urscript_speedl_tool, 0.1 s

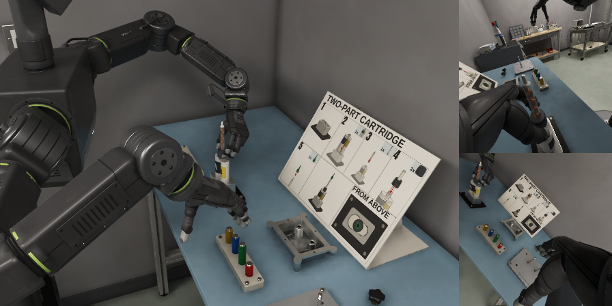R -32 488 601, 0 100 0, 85 0 53, 81, tips 13 -10 103, 18 89 104, 3 90 105, -11 90 102, -24 88 86. L -21 631 1104, -41 89 -19, -42 -1 91, 39, tips 13 -13 104, 20 -65 105, 5 -65 105, -9 -34 55, -18 -33 50. Camera 772, 0 50 87, 100 0 0

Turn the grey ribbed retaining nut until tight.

speedl(in_tool([0.000, 0.000, 0.000, 0.00, 0.00, 0.00]), a=5) # right
rq_move(0) # right
set_thumb([0.000, 0.000, 0.000]) # right
set_index([0.000, 0.000, 0.000]) # right
set_middle([0.000, 0.000, 0.000]) # right
set_ring([0.000, 0.000, 0.000]) # right
set_little([0.000, 0.000, 0.000]) # right
speedl(in_tool([0.000, 0.000, 0.000, 0.31, 0.00, -0.64]), a=5) # left
rq_move(130) # left
set_thumb([0.000, 0.000, 0.000]) # left
set_index([0.000, 0.000, 0.000]) # left
set_middle([0.000, 0.000, 0.000]) # left
set_ring([0.000, 0.000, 0.000]) # left
set_little([0.000, 0.000, 0.000]) # left
